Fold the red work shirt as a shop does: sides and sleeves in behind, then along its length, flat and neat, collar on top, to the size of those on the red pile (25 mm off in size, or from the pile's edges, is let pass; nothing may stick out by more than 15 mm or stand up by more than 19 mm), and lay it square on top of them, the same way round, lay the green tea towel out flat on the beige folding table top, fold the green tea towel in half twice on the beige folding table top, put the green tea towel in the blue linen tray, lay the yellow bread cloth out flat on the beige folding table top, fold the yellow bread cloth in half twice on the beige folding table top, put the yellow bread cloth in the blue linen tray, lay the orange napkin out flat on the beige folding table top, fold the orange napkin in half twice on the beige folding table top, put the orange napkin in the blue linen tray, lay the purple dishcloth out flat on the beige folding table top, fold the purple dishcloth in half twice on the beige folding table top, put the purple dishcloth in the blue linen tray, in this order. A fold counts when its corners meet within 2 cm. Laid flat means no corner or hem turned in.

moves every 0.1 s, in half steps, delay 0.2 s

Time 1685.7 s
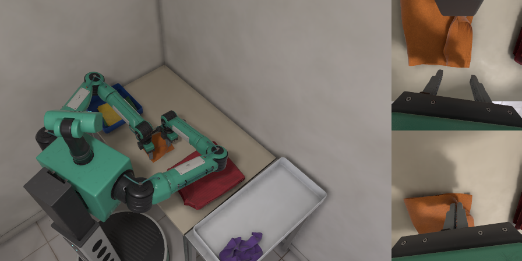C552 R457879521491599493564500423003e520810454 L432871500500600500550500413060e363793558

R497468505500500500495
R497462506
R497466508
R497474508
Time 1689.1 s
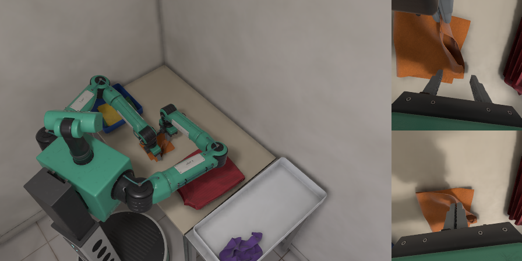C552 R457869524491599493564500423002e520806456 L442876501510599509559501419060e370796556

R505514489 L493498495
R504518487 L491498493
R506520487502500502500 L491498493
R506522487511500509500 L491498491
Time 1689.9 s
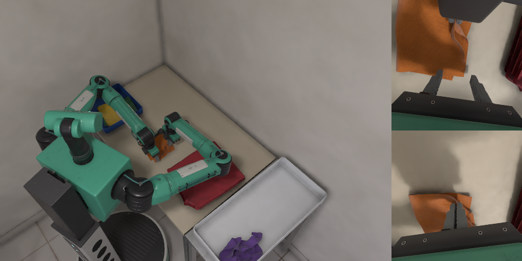C552 R460877520482598503563514424002e526812445 L440876499510599509559501419060e369797556

R499506496509500507500 L495498497
R498502498505500503500 L496500499
R498500498
hold
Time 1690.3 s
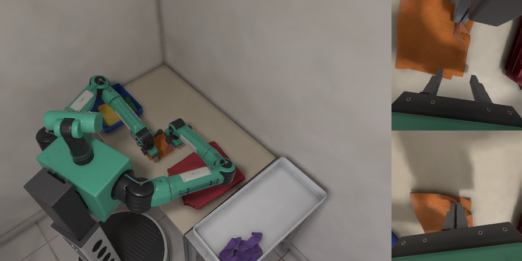C552 R460879519476596511562524426002e528815439 L439875498510599509559501419060e369797556

hold
R498500498500500500516
hold
R498498500
hold
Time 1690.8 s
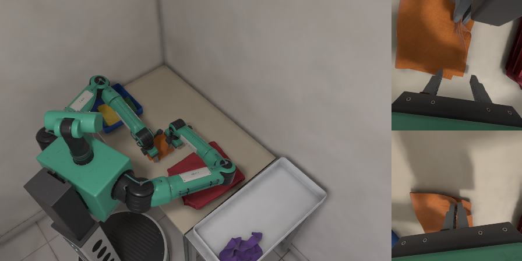C552 R460879519475596511562524426018e528815438 L439876498510599509559501419060e369797556

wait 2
R501498496
R503498494500500500505
R507498489
R508496487500500500496
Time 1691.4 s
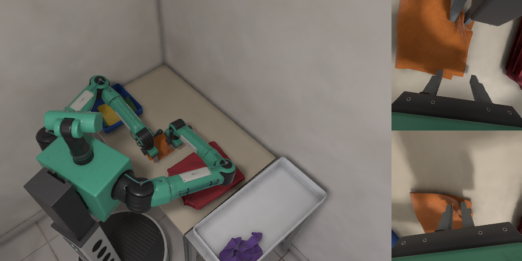C552 R460879519475596511562525426018e529815438 L439876499510599509559501419060e369797556

R510492485
R510486485498500498505
R510482486491500491500e500476514 L498498498
R507480491481500482504
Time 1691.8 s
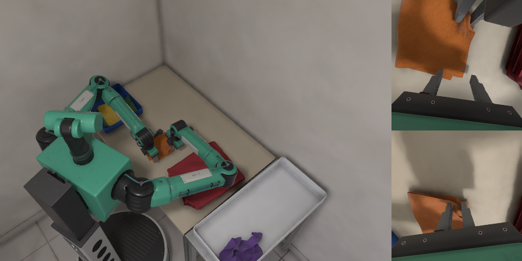C552 R463878516475596511562524426021e530814435 L439876498510599509559501419060e369797556

R505480493477500481500
R503482495479500483500
R501486496484500488500
R500490498491500491500
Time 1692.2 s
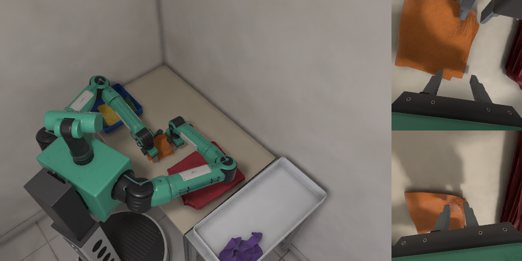C552 R464875514484599501564511424028e529809441 L439876498510599509559501419060e369797556

hold
R498498498498500498504
hold
R498498500500500500497
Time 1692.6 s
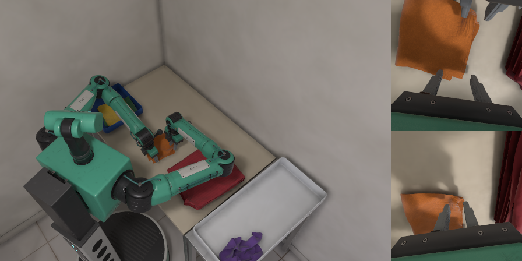C552 R465873514491599493564500423028e527807445 L439875498510599509559501419060e369797556

hold
hold
hold
hold
